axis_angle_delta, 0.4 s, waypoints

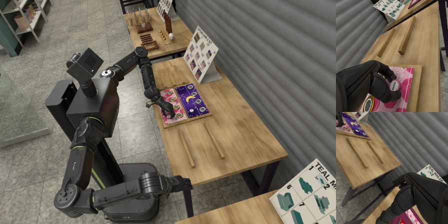R 470 -421 198, 0 0 -100, 82 57 0, 81, tips 13 -10 103, 18 89 104, 3 89 105, -11 90 102, -24 88 86. L 390 172 20, 2 -1 -100, -92 38 -2, 27, tips 12 -18 104, 20 -57 105, 6 -59 105, -8 -35 51, -18 -34 46. Base. Camera 561 -846 1065, -12 71 -70, 99 4 -13

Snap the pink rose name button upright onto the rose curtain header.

right position: 0.0 0.0 0.0
left position: 0.0 0.0 -0.2; gripper: 2.7; thumb: 0.0 0.0 0.0; index: 0.0 -0.1 0.0; middle: 0.0 0.0 0.0; ring: 0.0 0.0 0.0; little: 0.0 0.0 0.0
base: 0.0 0.0 0.0
